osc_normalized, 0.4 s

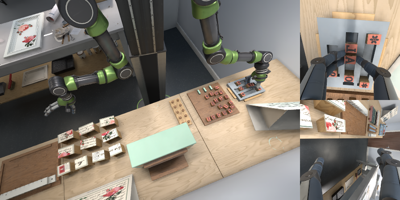R 217 -594 1083, 26 -72 -65, 22 -61 76, 126, tips 0 -75 146, 12 74 147, -12 74 147. L 161 712 894, -4 4 -100, 99 16 -4, 23, tips 0 21 145, 12 -19 146, -12 -19 146. Base. Camera 611 -22 1799, -46 -2 -89, 15 98 -10

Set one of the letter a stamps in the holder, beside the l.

[0.000, 0.000, 0.000, 0.000, 0.000, 0.000, -1.00, 0.000, 0.000, 0.000, 0.000, 0.000, 0.000, 0.000, 0.000, 0.000, -0.004, 0.010, -0.005, 0.000, 0.000, 0.000, 0.86, 0.000, 0.000, 0.000, 0.000, 0.000, 0.000, 0.000, 0.000, 0.000, 0.000, 0.000, 0.000]
